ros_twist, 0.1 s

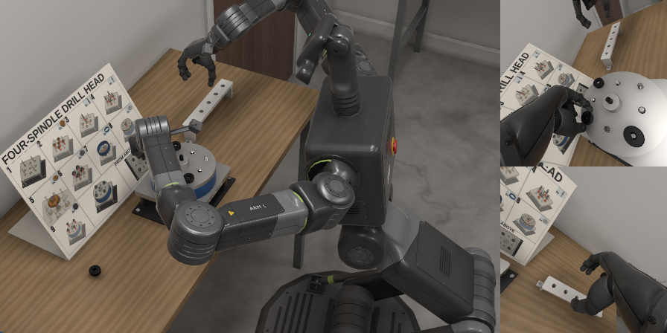R 471 -199 182, 0 1 -100, 97 -25 0, 59, tips 15 10 124, 24 84 125, 6 84 125, -10 40 66, -22 39 60. L 495 99 130, 0 0 -100, -53 85 0, 3, tips 0 -34 124, 30 -60 126, 7 -44 75, -10 -41 67, -21 -40 60. Camera -45 1357 1391, 17 -71 -68, -97 -23 0

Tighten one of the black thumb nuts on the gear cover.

right_twist: {linear: {x: 0.000, y: 0.000, z: 0.000}, angular: {x: 0.00, y: 0.00, z: 0.00}}
right_gripper: {position: 0.059}
right_thumb: {thumb_x: 0.000, thumb_y: 0.000, thumb_z: 0.000}
right_index: {index_x: 0.000, index_y: 0.000, index_z: 0.000}
right_middle: {middle_x: 0.000, middle_y: 0.000, middle_z: 0.000}
right_ring: {ring_x: 0.000, ring_y: 0.000, ring_z: 0.000}
right_little: {little_x: 0.000, little_y: 0.000, little_z: 0.000}
left_twist: {linear: {x: 0.000, y: 0.000, z: 0.000}, angular: {x: 0.00, y: 0.00, z: 0.00}}
left_gripper: {position: 0.009}
left_thumb: {thumb_x: 0.028, thumb_y: 0.026, thumb_z: 0.000}
left_index: {index_x: -0.033, index_y: -0.028, index_z: 0.001}
left_middle: {middle_x: 0.000, middle_y: 0.000, middle_z: 0.000}
left_ring: {ring_x: 0.000, ring_y: 0.000, ring_z: 0.000}
left_little: {little_x: 0.000, little_y: 0.000, little_z: 0.000}
